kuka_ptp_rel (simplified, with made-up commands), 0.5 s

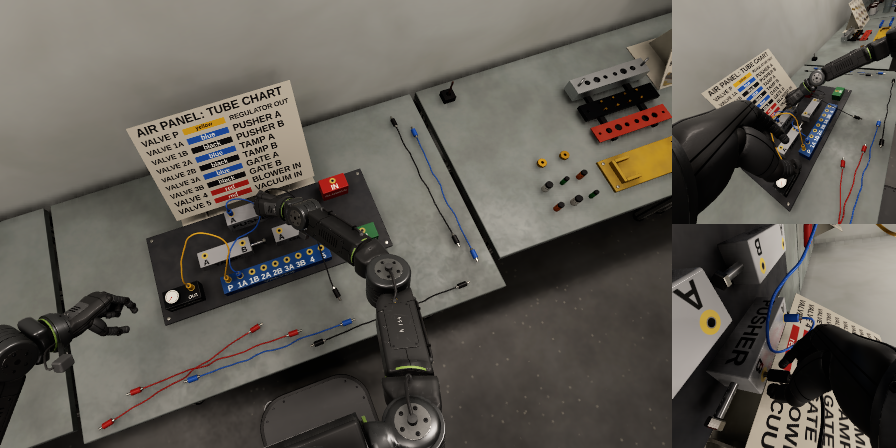R joints 62 20 -83 48 107 -15 -94, 718 -95 85, 70 -7 -72, 17 98 7, 14, tips 12 21 104, 12 57 106, 6 37 55, -8 35 50, -19 35 45. L joints 75 76 -58 117 112 -67 13, 433 219 379, -24 -35 -91, -82 57 0, 14, tips 12 -21 105, 13 -58 105, 5 -37 62, -8 -34 55, -18 -33 50. Torso joints 848. Base. Camera 186 -123 1220, 33 -11 -94, -34 -94 -1

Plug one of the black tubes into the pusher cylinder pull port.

R: PTP_REL {A1 3.18, A2 2.05, A3 -4.35, A4 3.88, A5 -2.81, A6 0.98, A7 7.48}
R: GRIP(12.0)
R: SET_thumb({thumb_x 0.0, thumb_y 1.3, thumb_z -0.2})
R: SET_index({index_x 0.2, index_y -1.1, index_z 0.0})
R: SET_middle({middle_x -0.9, middle_y -0.3, middle_z 3.2})
R: SET_ring({ring_x 0.1, ring_y -0.8, ring_z 3.2})
R: SET_little({little_x 0.5, little_y -1.1, little_z 3.8})
